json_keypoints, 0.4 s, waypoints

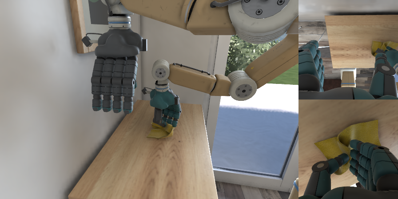R 584 -266 1006, -7 -15 -99, -43 -89 17, 1, tips 0 -12 176, 43 15 183, 14 15 183, -14 15 183, -43 15 183. L 686 -5 1245, 0 0 -100, 0 -100 0, 156, tips 0 97 180, 43 -93 183, 14 -93 183, -14 -93 183, -43 -93 183. Camera 506 472 1423, 19 -91 -38, -98 -20 0
{"right": {"points": [593.2, -247.5, 1124.3, 588.9, -256.2, 1004.3, 579.9, -275.0, 1007.8], "thumb": [0.0, -11.9, 176.3], "index": [42.7, 15.1, 182.7], "middle": [14.2, 15.1, 182.7], "ring": [-14.2, 15.1, 182.7], "little": [-42.7, 15.0, 182.6]}, "left": {"points": [685.7, -5.1, 1364.9, 685.9, -93.6, 1245.2, 685.3, 82.8, 1244.7], "thumb": [0.0, 96.6, 180.3], "index": [42.7, -93.4, 183.4], "middle": [14.2, -93.4, 183.4], "ring": [-14.2, -93.4, 183.4], "little": [-42.7, -93.4, 183.4]}}

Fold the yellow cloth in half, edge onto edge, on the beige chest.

{"right": {"points": [594.1, -245.9, 1124.2, 589.4, -254.8, 1004.2, 580.8, -272.5, 1007.5], "thumb": [0.0, -0.3, 170.8], "index": [42.7, 7.8, 179.9], "middle": [14.2, 7.9, 179.9], "ring": [-14.2, 7.9, 179.9], "little": [-42.7, 7.8, 179.9]}, "left": {"points": [686.3, -4.8, 1364.7, 686.4, -93.4, 1245.0, 685.9, 83.0, 1244.4]}}
